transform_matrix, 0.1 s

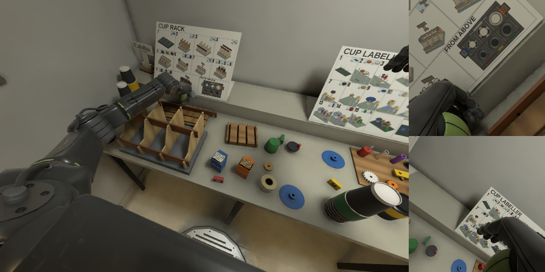R 475 -241 433, 0 0 -100, 100 0 0, 96, tips 15 -12 123, 21 106 124, 4 106 125, -13 107 122, -28 104 102. L 657 334 74, 11 11 -99, -99 9 -10, 19, tips 15 -30 124, 21 -64 125, 4 -64 125, -13 -66 122, -27 -67 109. Base. Head 20 52. Camera 94 26 602, 58 21 -79, 34 -94 0
right matrix: 0.000 1.000 -0.002 0.475 1.000 0.000 0.000 -0.241 0.000 -0.002 -1.000 0.433; gripper: 0.096; thumb: 0.015 -0.012 0.123; index: 0.021 0.106 0.124; middle: 0.004 0.106 0.125; ring: -0.013 0.107 0.122; little: -0.028 0.104 0.102
left matrix: -0.075 -0.991 0.110 0.657 -0.990 0.088 0.111 0.334 -0.120 -0.101 -0.988 0.074; gripper: 0.019; thumb: 0.015 -0.030 0.124; index: 0.021 -0.064 0.125; middle: 0.004 -0.064 0.125; ring: -0.013 -0.066 0.122; little: -0.027 -0.067 0.109
base: 0.000 0.000 0.000
head: 0.351 0.908

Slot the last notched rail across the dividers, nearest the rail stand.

right matrix: 0.000 1.000 -0.001 0.475 1.000 0.000 0.000 -0.241 0.000 -0.001 -1.000 0.433
left matrix: -0.072 -0.991 0.113 0.658 -0.991 0.084 0.107 0.334 -0.116 -0.104 -0.988 0.075; gripper: 0.020; thumb: 0.015 -0.029 0.125; index: 0.021 -0.065 0.126; middle: 0.004 -0.065 0.125; ring: -0.013 -0.064 0.122; little: -0.027 -0.065 0.109
head: 0.349 0.907
